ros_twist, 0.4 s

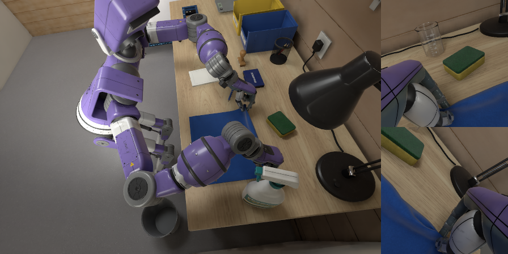R 540 -441 38, 1 -25 -97, 100 1 0, 0, tips 16 39 123, 16 55 124, 7 45 63, -10 43 56. L 541 -187 38, 0 -34 -94, -100 0 0, 0, tips 16 -38 123, 16 -55 124, 6 -45 63, -10 -43 56. Camera 329 -630 672, -3 53 -85, 99 -10 -10

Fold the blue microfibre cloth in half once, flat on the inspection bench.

right_twist: {linear: {x: -0.001, y: -0.002, z: 0.005}, angular: {x: 0.00, y: 0.00, z: 0.00}}
right_gripper: {position: 0.000}
right_thumb: {thumb_x: 0.000, thumb_y: 0.000, thumb_z: 0.000}
right_index: {index_x: 0.000, index_y: 0.000, index_z: 0.000}
right_middle: {middle_x: 0.000, middle_y: 0.000, middle_z: 0.000}
right_ring: {ring_x: 0.000, ring_y: 0.000, ring_z: 0.000}
left_twist: {linear: {x: -0.001, y: 0.000, z: 0.004}, angular: {x: 0.00, y: 0.00, z: 0.00}}
left_gripper: {position: 0.000}
left_thumb: {thumb_x: 0.000, thumb_y: 0.000, thumb_z: 0.000}
left_index: {index_x: 0.000, index_y: 0.000, index_z: 0.000}
left_middle: {middle_x: 0.000, middle_y: 0.000, middle_z: 0.000}
left_ring: {ring_x: 0.000, ring_y: 0.000, ring_z: 0.000}
